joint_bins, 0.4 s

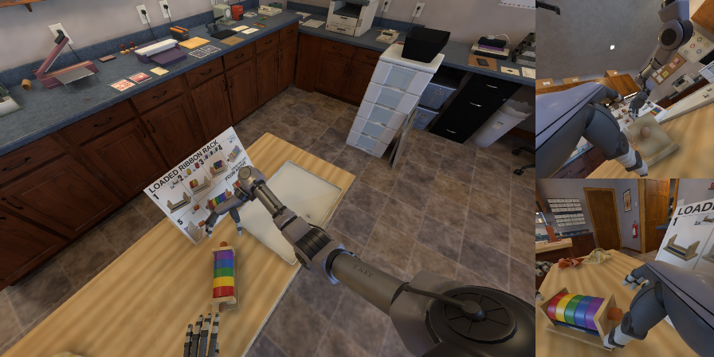R joints 36 7 63 68 -99 -33, 537 -130 113, -50 50 -71, 60 79 14, 90, tips 15 -6 124, 25 98 126, 5 100 125, -15 99 122, -38 95 107. L joints -36 2 122 105 -41 -103, 317 59 96, 64 -56 -53, -40 35 -85, 96, tips 15 12 123, 26 -105 124, 5 -106 125, -16 -106 122, -40 -102 103. Torso joints 460. Base. Head -42 52. Camera 216 -50 806, 46 -41 -79, -67 -74 0

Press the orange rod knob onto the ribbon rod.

105 143 187 132 124 159 255 128 126 128 128 131 128 128 130 128 127 132 128 128 132 126 132 158 136 144 147 140 255 128 128 128 128 128 128 128 128 128 128 128 128 128 128 128 128 128 128 128 128 128
